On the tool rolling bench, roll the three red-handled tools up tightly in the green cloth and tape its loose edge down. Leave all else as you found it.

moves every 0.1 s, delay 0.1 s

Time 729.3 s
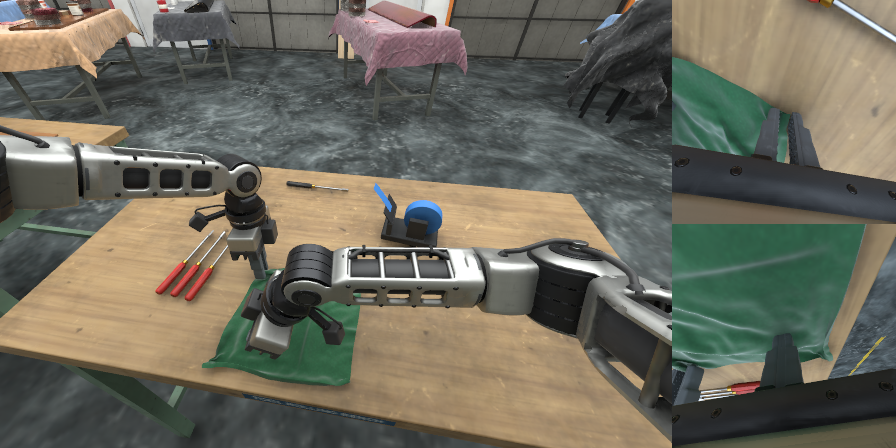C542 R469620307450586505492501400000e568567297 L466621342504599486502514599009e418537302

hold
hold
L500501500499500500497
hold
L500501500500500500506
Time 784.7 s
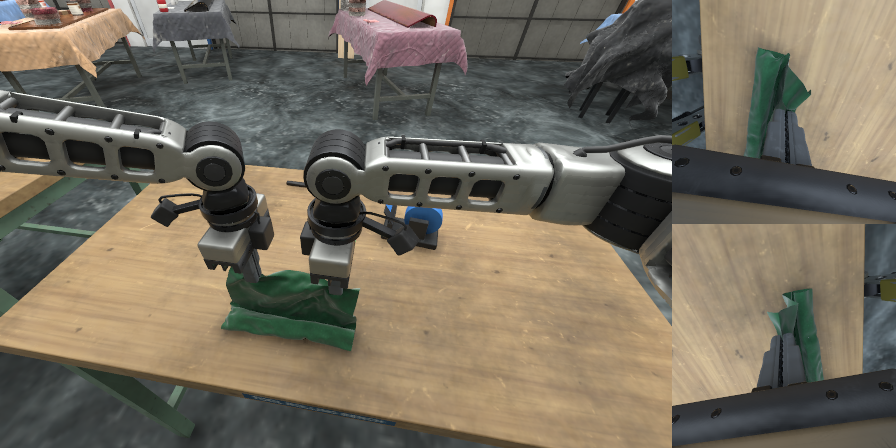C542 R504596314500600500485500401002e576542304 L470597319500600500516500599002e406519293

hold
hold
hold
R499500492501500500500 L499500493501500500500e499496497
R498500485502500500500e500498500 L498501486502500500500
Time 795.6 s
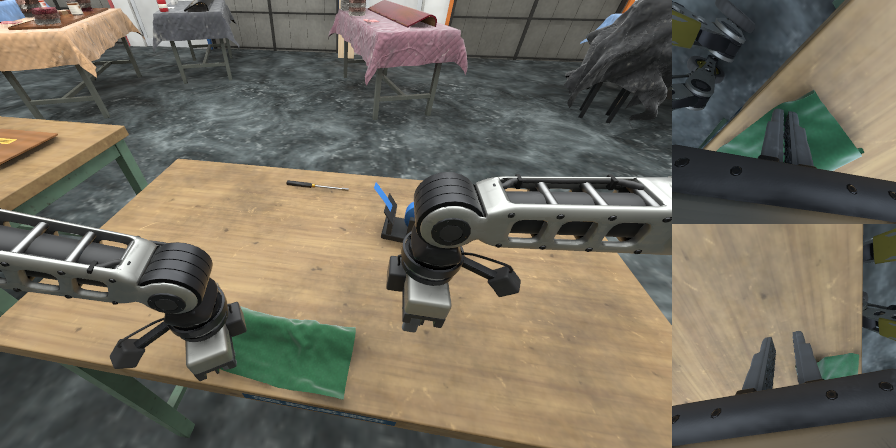C542 R533604307500600500484500401021e603541293 L461621297501600500459501591004e396535286

L493500497
L493500497
L492499496
L493500496
L493500496
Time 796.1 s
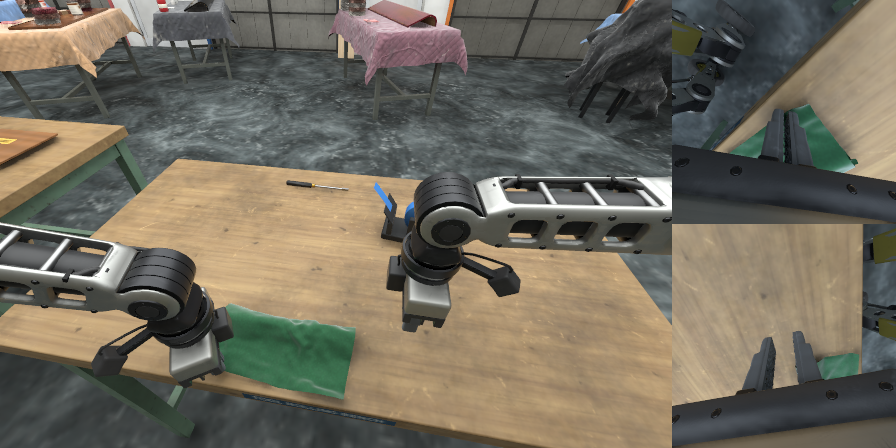C542 R533604307500600500484500401021e603541293 L457620295501600500459500591004e392535282

L494500497
L494500498
L494499497
L495497497
L495496497
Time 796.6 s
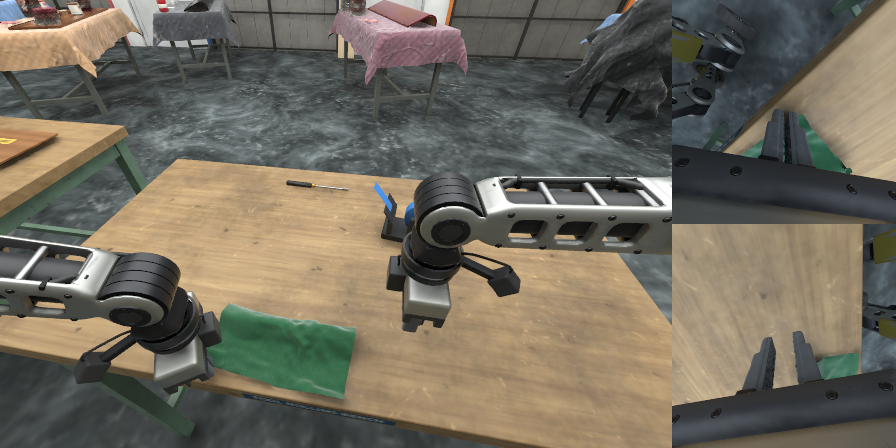C542 R533604307500600500484500401021e603541293 L454620293501600500459501591004e389535278

L496496498
L497497499
L499499500
hold
hold
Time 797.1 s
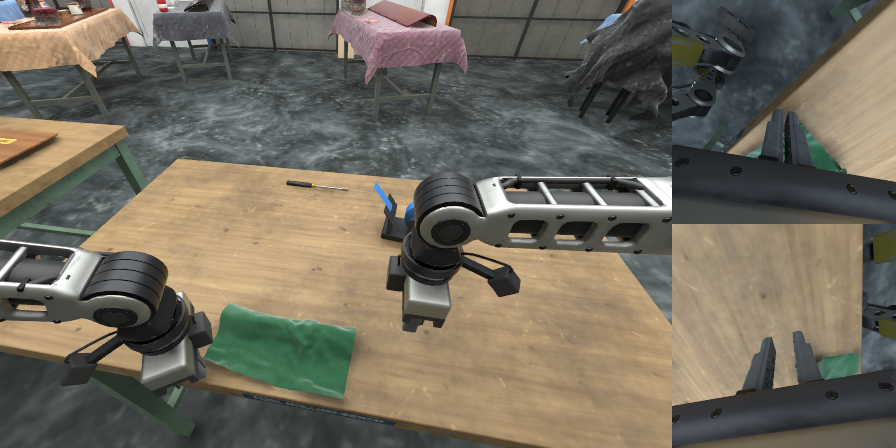C542 R533604307500600500484500401021e603541293 L452619293501600500459501591004e388534276

hold
L502492502500503500505
L505485504500507500506
L507485505500509500500
L510488506500510500500
L513490508500511500500
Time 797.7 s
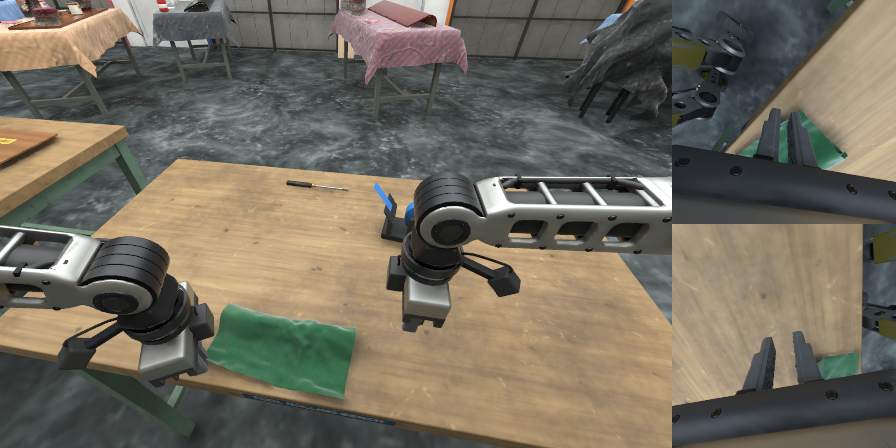C542 R533604307500600500484500401021e603541293 L455613294501600500469500595010e390531278

L517492511500512500505
L521495513500513500500
L523496515500514500500
L522497514500514500500
L521498513500513500503
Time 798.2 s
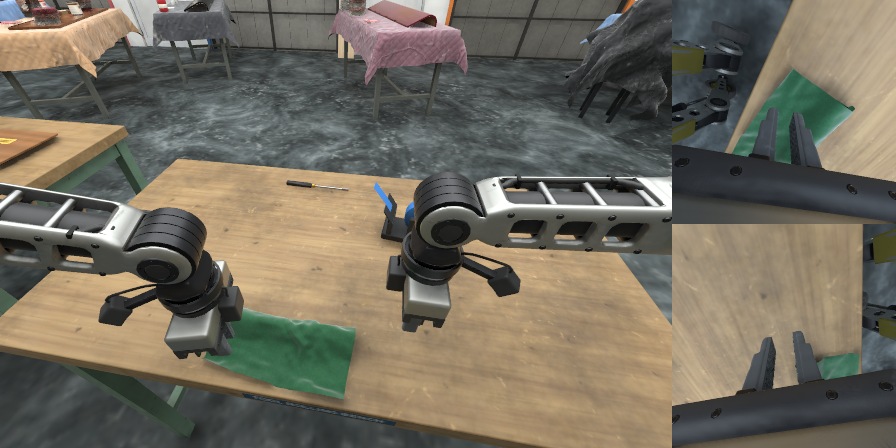C542 R533604307500600500484500401021e603541293 L465609301500600500494500600015e400529289

L519500511500511500500
L517501510501509500500
L515504508501508499500
L513506507500507499500e513500509
L507504504500504500500
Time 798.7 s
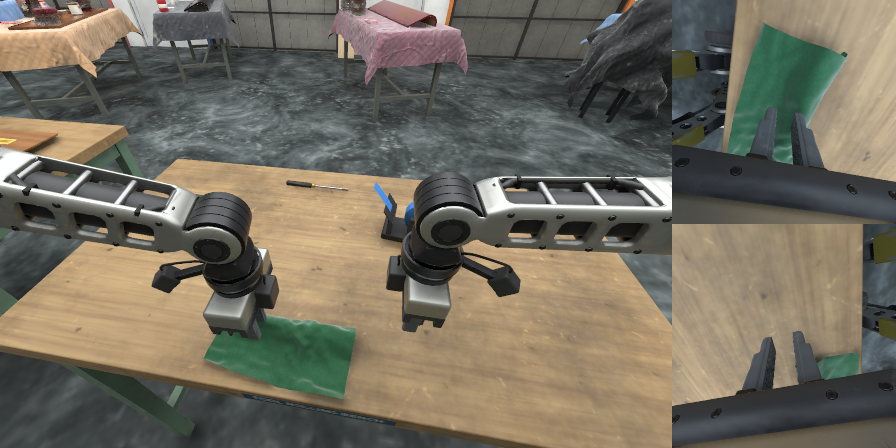C542 R533604307500600500484500401021e603541293 L475611307500600500513500599018e409529297

L502501501500501500505
hold
L500500500500500500497
hold
hold
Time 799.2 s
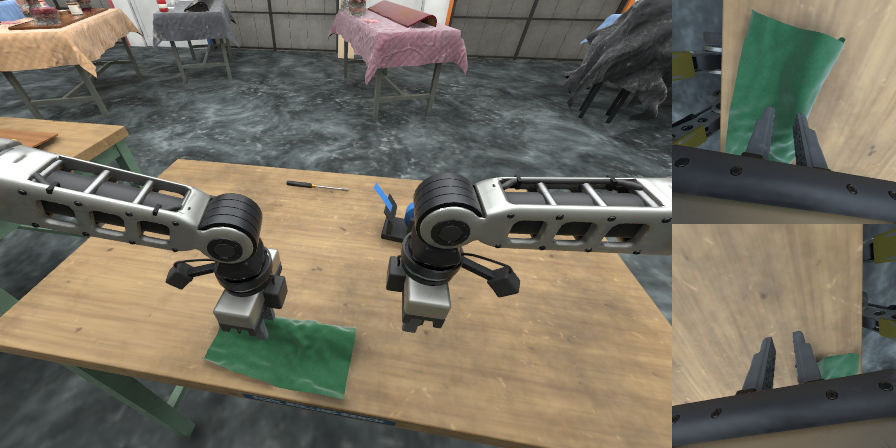C542 R533604307500600500484500401021e603541293 L476611307500600500515500599020e410529297

hold
L499502500
L499505500
L499505501
L500504501
L500504500
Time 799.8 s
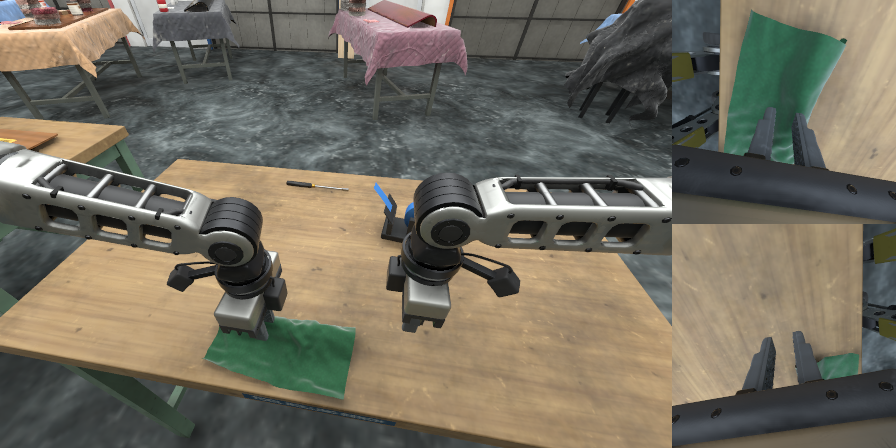C542 R533604307500600500484500401021e603541293 L476613308500600500515500599020e410531297

L499504500
hold
hold
L500501501
L500501503
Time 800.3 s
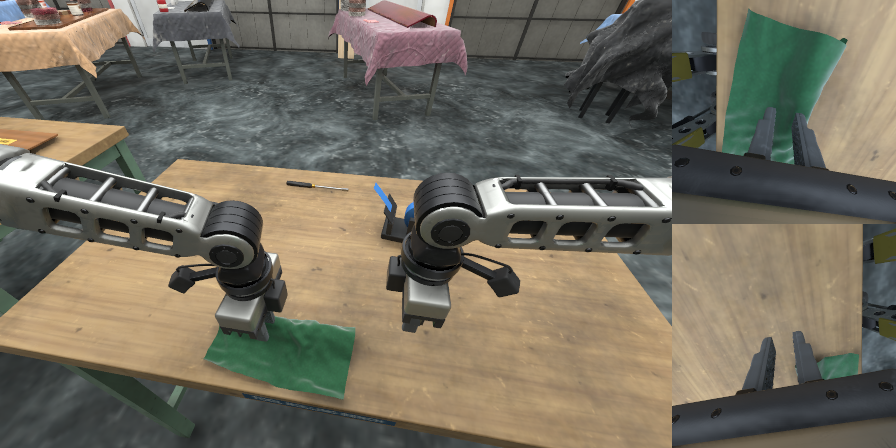C542 R533604307500600500484500401021e603541293 L476614308500600500515500599020e410531297

L500501503
L501501503
L501501503
L501500503
L501500503
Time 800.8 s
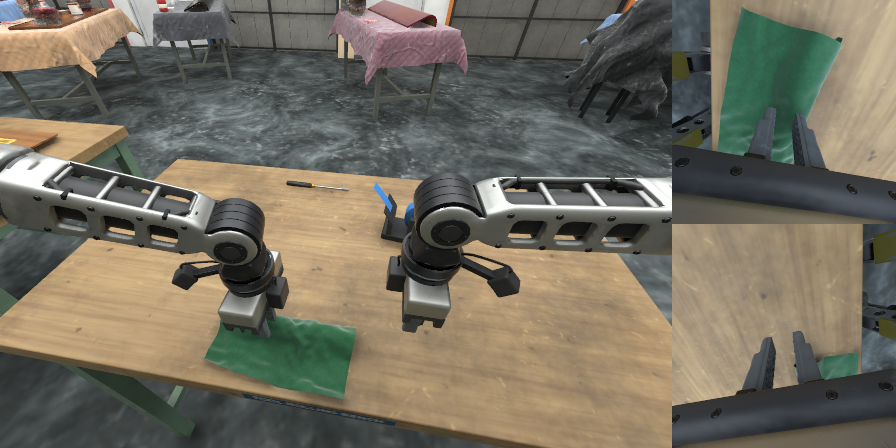C542 R533604307500600500484500401021e603541293 L476614310500600500515500599020e410531298

L500500503
L500500503
L500499503
L500500503
L501500504
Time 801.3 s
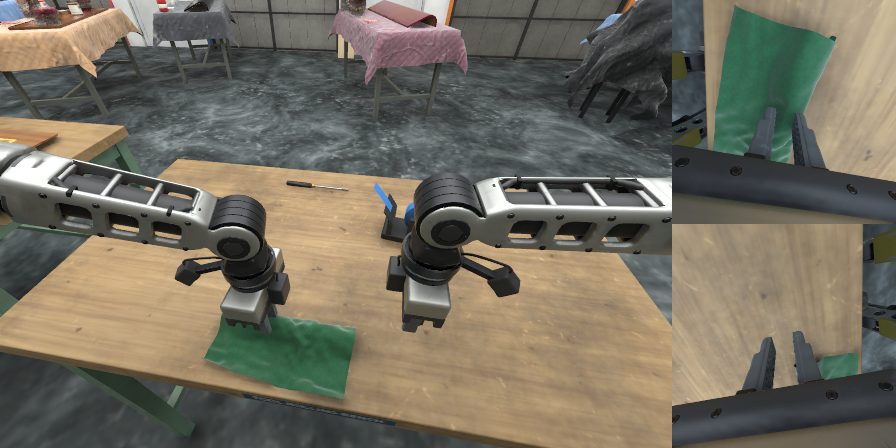C542 R533604307500600500484500401021e603541293 L476614311500600500515500599020e411531298

L501500504
L501500504
L500500503
L500500503
L500500503
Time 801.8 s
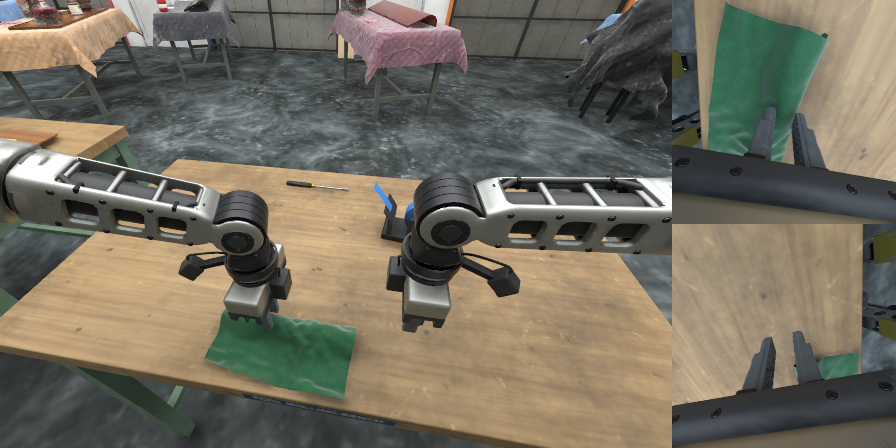C542 R533604307500600500484500401021e603541293 L476614313500600500515500599020e411531298

L501500503
L501500504
L501501504
hold
L500500501
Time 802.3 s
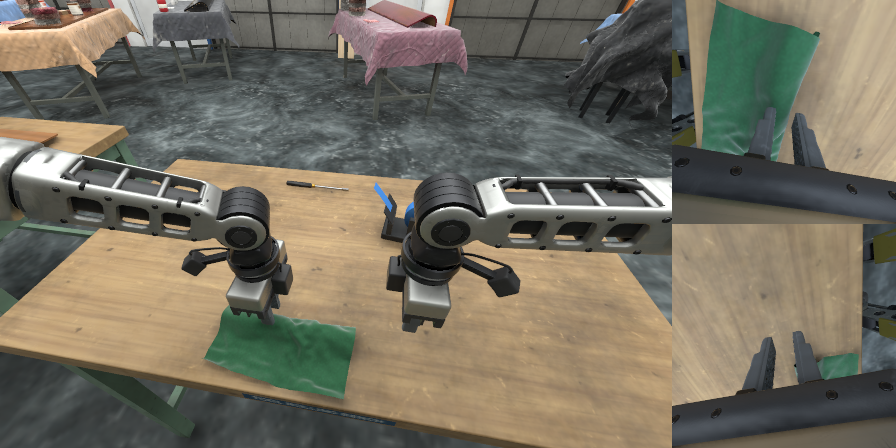C542 R533604307500600500484500401021e603541293 L477614315500600499515500599020e412532299

hold
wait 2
L500497497
L499494493
L499496489
L498499487
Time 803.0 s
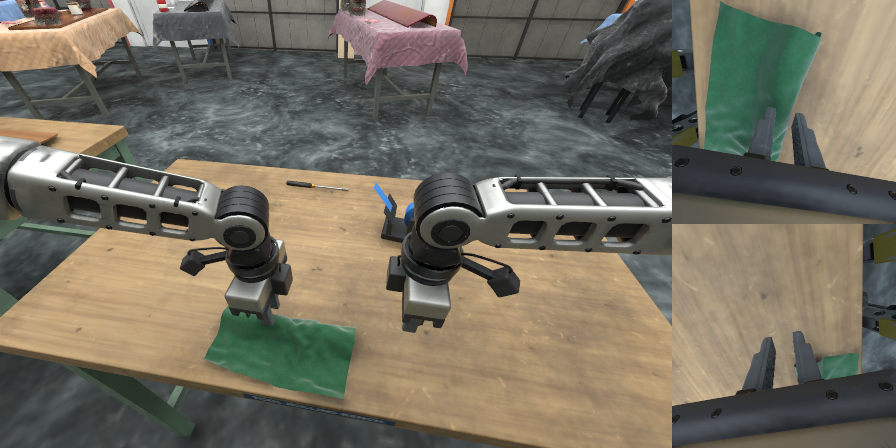C542 R533604307500600500484500401021e603541293 L476613313500600500515500599020e411531298

L498501487
L498501489
L499501493
L500502497
L500503499
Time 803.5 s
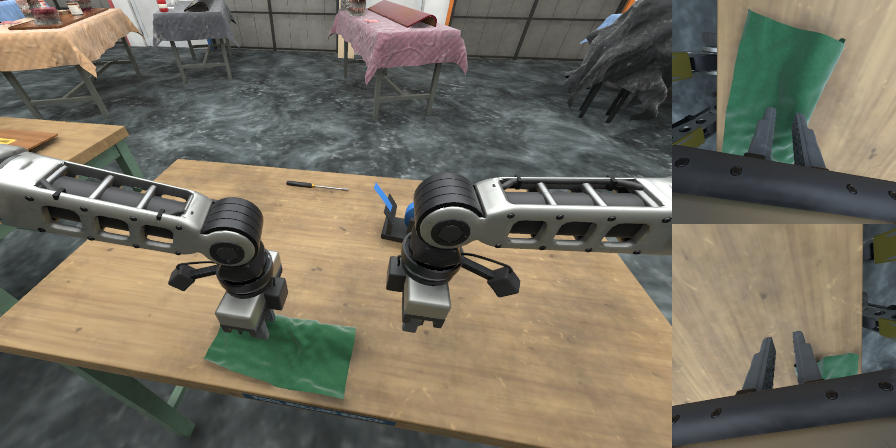C542 R533604307500600500484500401021e603541293 L476613308500600500515500599020e409531297

L500504500
L500504500
L499504500
hold
hold
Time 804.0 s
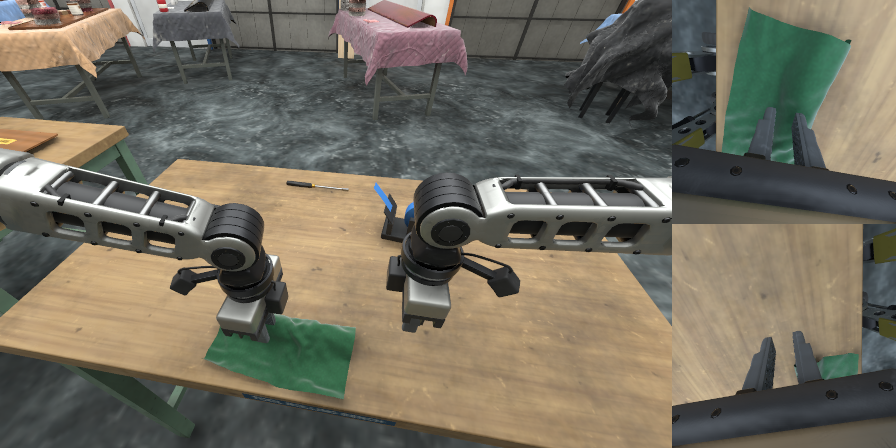C542 R533604307500600500484500401021e603541293 L476615308500600500515500599020e410532297

hold
hold
L500497501500500500505
L501494501500500500504
L501494501e500493500
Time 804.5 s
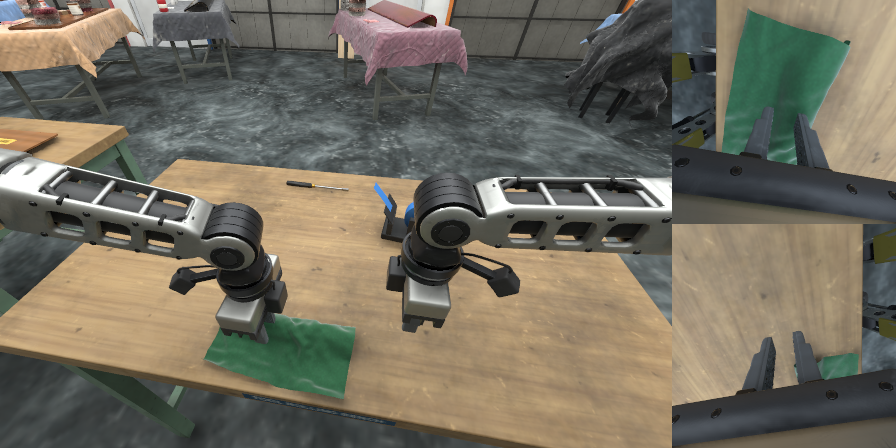C542 R533604307500600500484500401021e603541293 L476614308500600500515500599025e409532297

L500496502500500500516
L501498505
L501499508500500500518
L502501509
L502501508
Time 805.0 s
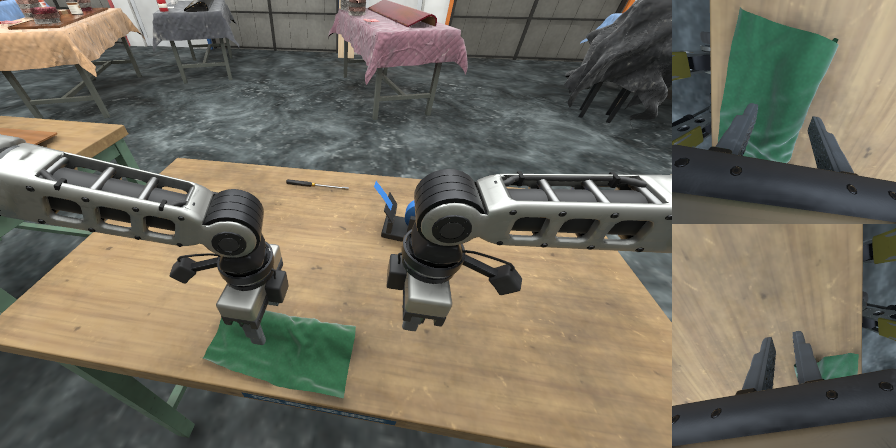C542 R533603307500600500484500401021e603541293 L476612311500600500515500599058e410529298

L501503505
L500506501
L499509500
L499510500
L500511500
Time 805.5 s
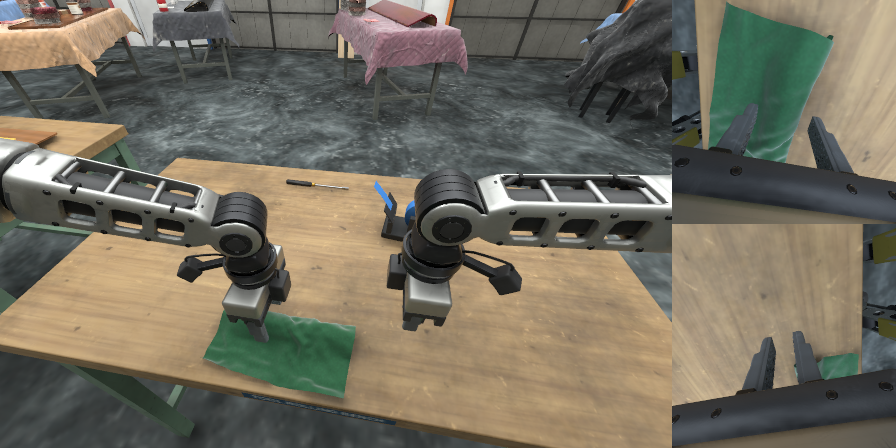C542 R533603307500600500484500401021e603541293 L476615312500600500515500599058e411532298

L501511500
L500508500
L500506500
L500504500
hold
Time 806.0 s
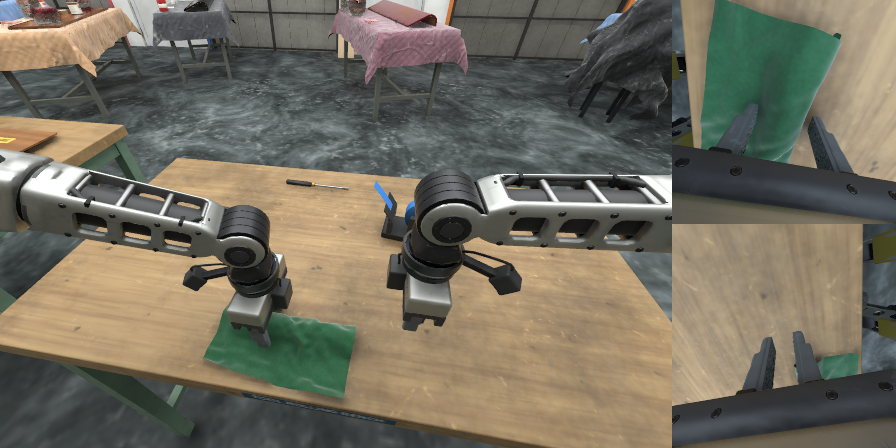C542 R533603307500600500484500401021e603541293 L476620312500600500515500599058e412534299

hold
L500500500500500500495
hold
hold
hold
L500499500500500500495
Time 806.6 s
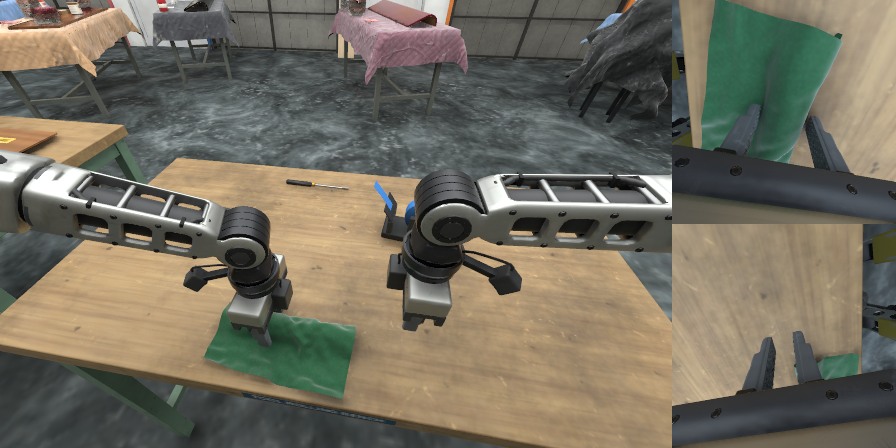C542 R533603307500600500484500401021e603541293 L476620312500600500515500599053e412534299

hold
L500500500
L500500500500500500495
hold
L500500500500500500495
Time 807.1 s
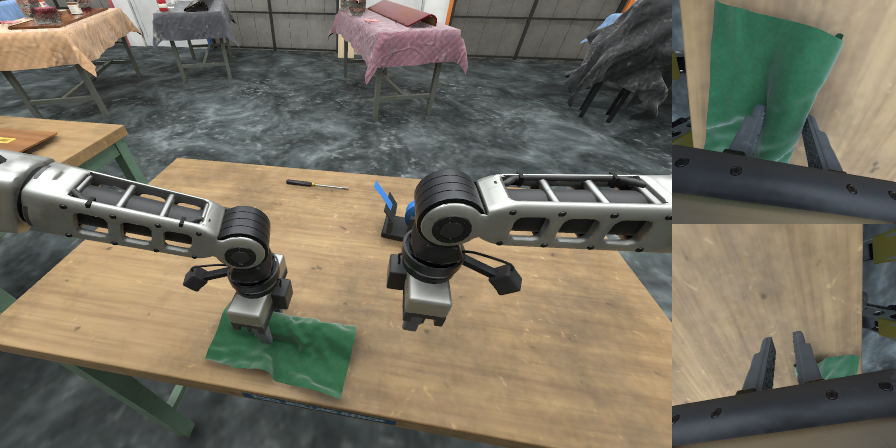C542 R533603307500600500484500401021e603541293 L476619312500600500515500599043e412534299

hold
hold
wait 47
L500500500500500500495
hold
L500500500500500500497
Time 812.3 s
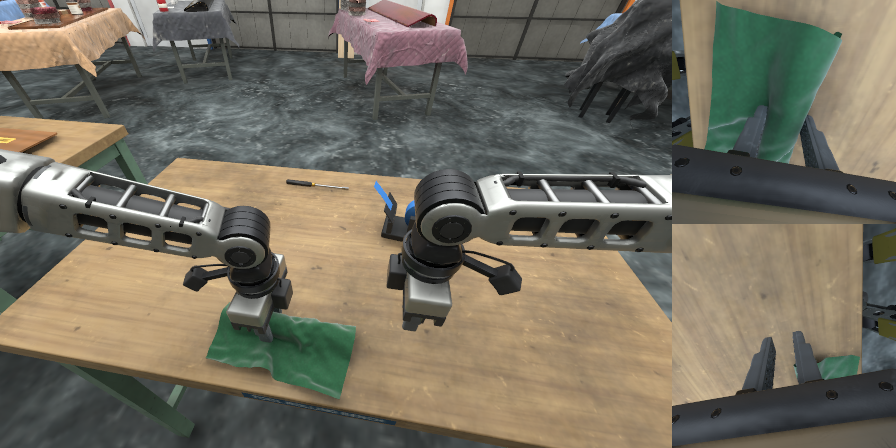C542 R533603307500600500484500401021e603541293 L476619312500600500515500599034e412534299

hold
L500500500500500500496
hold
hold
hold
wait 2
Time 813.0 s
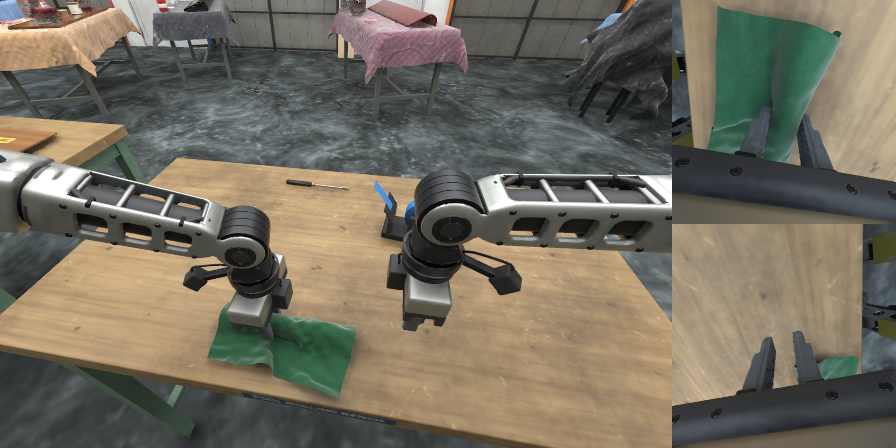C542 R533603307500600500484500401021e603541293 L476619312500600500515500599031e412534299

L500500501500500500514
L500500502501500500507
L500499502505500499500
L500498501508500499500
L500498500509500498500
L500498500510500498500
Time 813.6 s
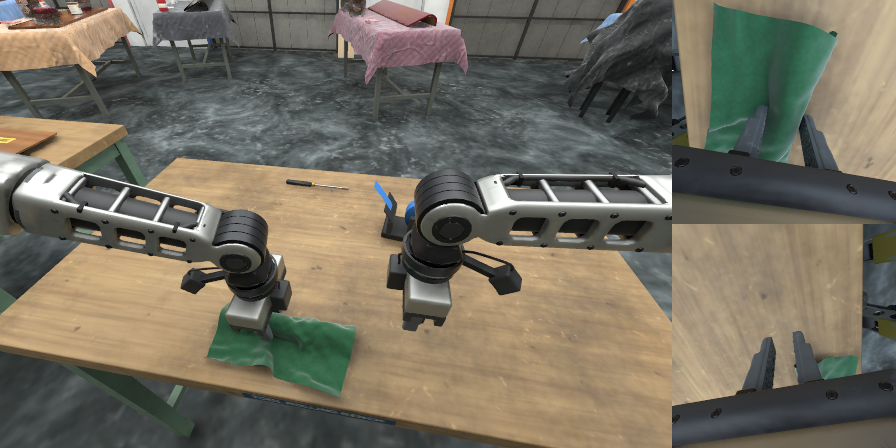C542 R533603307500600500484500401021e603541293 L476619313501600508515492598038e410534298

L499498500512500498500
L499498499513500498500e497499498
Re500499500 L500497498513500498500e497501498
L501496499513500498500
L500498499513500498500
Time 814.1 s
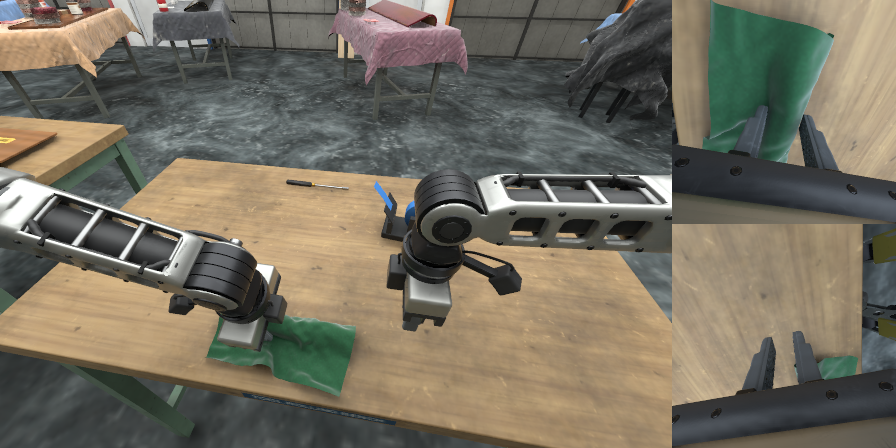C542 R533603307500600500484500401021e603541293 L476618312505595531515469594038e408535296

L500499500513500498496
L500499499508500498500
hold
hold
hold
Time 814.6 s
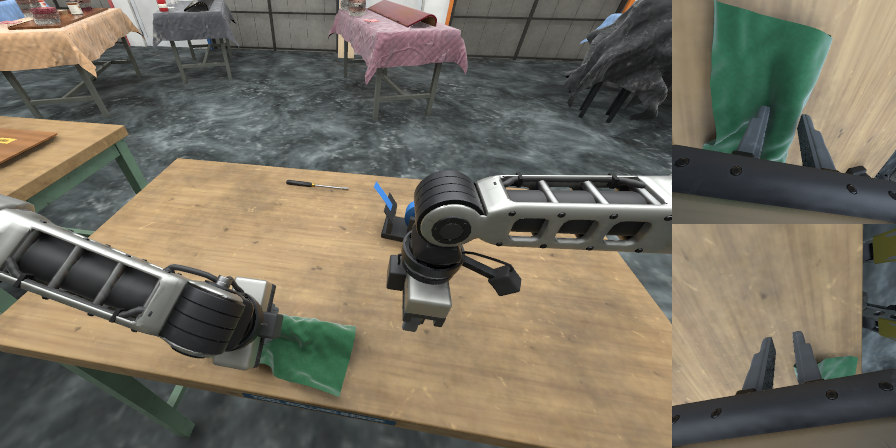C542 R533603307500600500484500401021e603541293 L476617312507589545514455588034e407538295

L500500500500500500496
L500501499
hold
hold
L500500500500500500495
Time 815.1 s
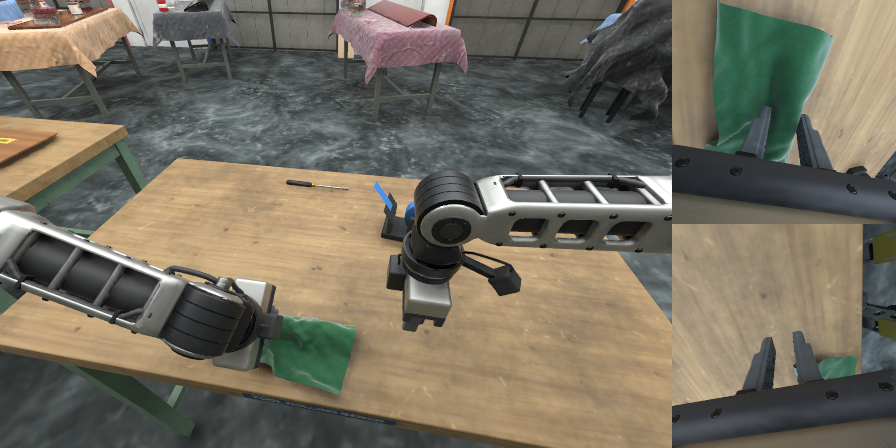C542 R533603307500600500484500401021e603541293 L476617312507589545513455588030e407538295

hold
L500501500
hold
hold
hold
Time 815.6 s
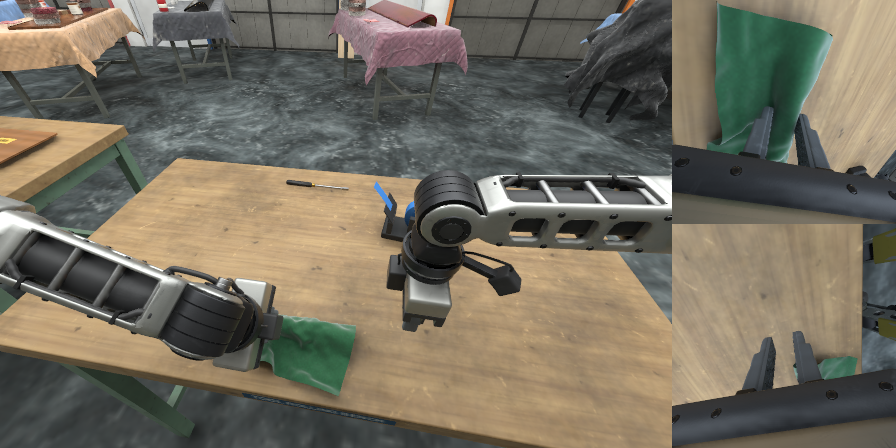C542 R533603307500600500484500401021e603541293 L476617312508589545513454588026e407538295

L500501500500500500496
hold
hold
hold
hold
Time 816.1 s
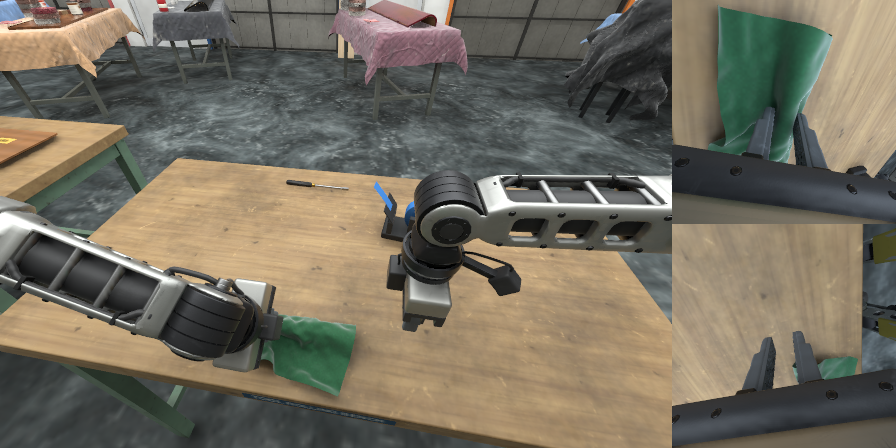C542 R533603307500600500484500401021e603541293 L476617312508589545513454588023e407538295

hold
hold
hold
L500500502498500501509
L500499503495500501500
L501497502491500502500
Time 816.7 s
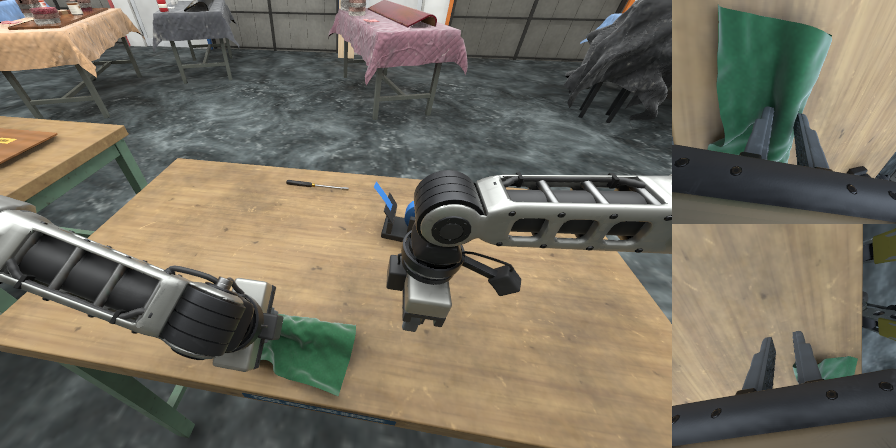C542 R533603307500600500484500401021e603541293 L476617312507590543514457589032e407537296

L500496501487500503500
L500495501486500502500
L500496502486500502503
L501499504486500502500
L502501506486500502503
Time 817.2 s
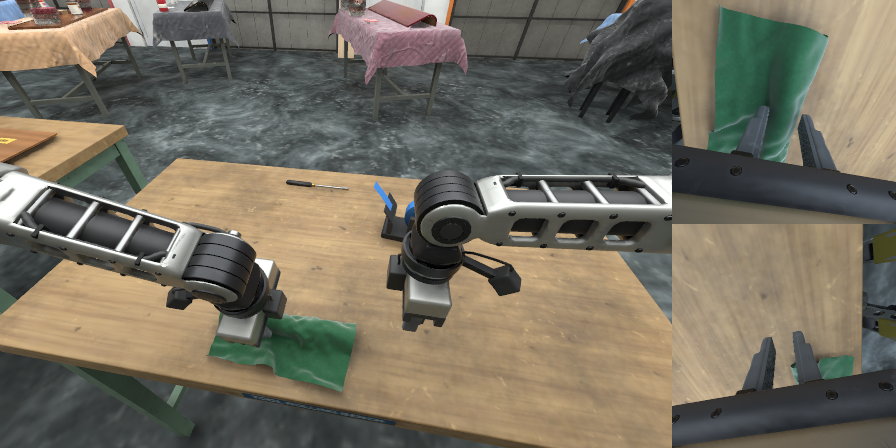C542 R533603307500600500484500401021e603541293 L476615313503598520515480597035e409531297

L501502506486500502500e511497506
L501502505488500502504e510497506
L500501501493500501500
L500500498497500500504
L499500496
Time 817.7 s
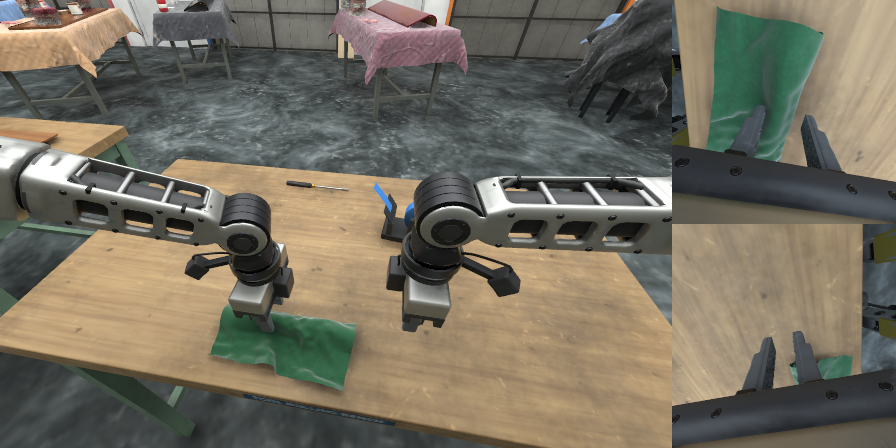C542 R533604307500600500484500401021e603541293 L477617315501600500516500599046e413531299

L499501496
L499503497
L499505498
L500506499
L500505500
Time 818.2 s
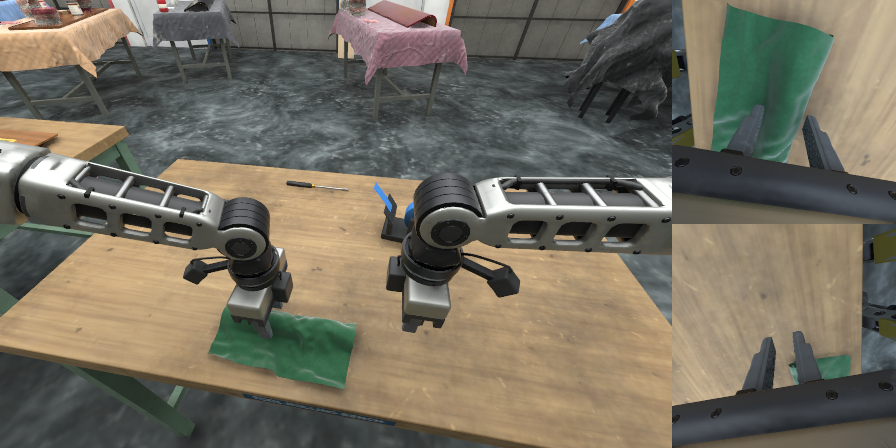C542 R533604307500600500484500401021e603541293 L476618314501600499515501599046e413532299

L500503500
hold
hold
L500500500500500500497
hold
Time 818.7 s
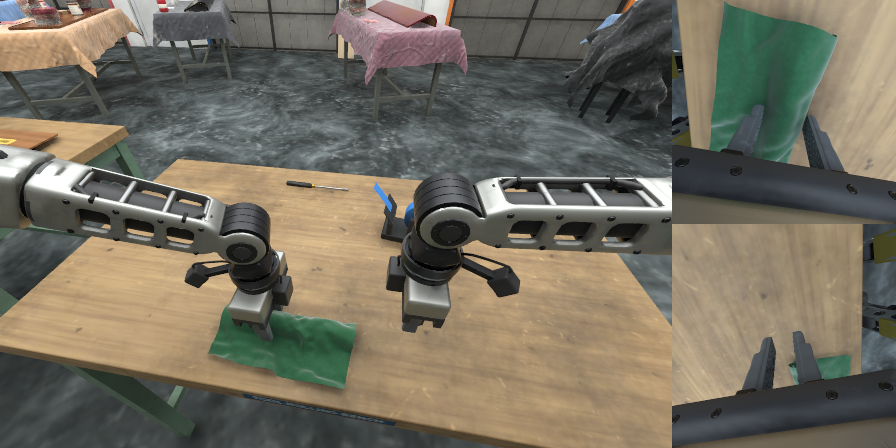C542 R533604307500600500484500401021e603541293 L476619314501600499515500599043e413533299

L500500499
L500499499500500500497
hold
hold
L500500500500500500497
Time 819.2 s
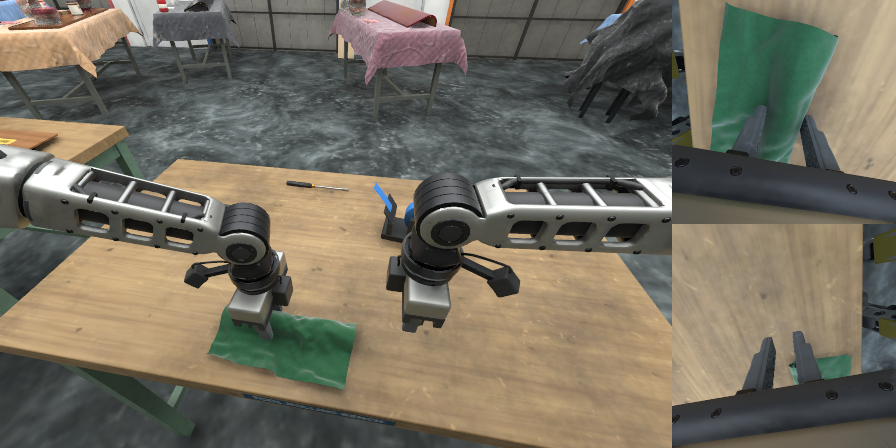C542 R533604307500600500484500401021e603541293 L476619313501600499515500599040e413533299

hold
hold
hold
L500500499500500500497
hold
L500500500500500500497
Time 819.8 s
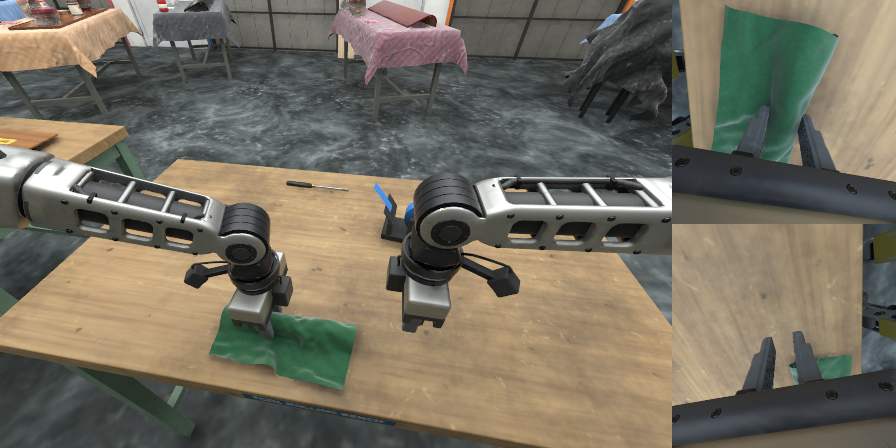C542 R533604307500600500484500401021e603541293 L476619313501600500515500599034e413533299

hold
L500500500500500500497
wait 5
L500501499
L500502499
L500503499
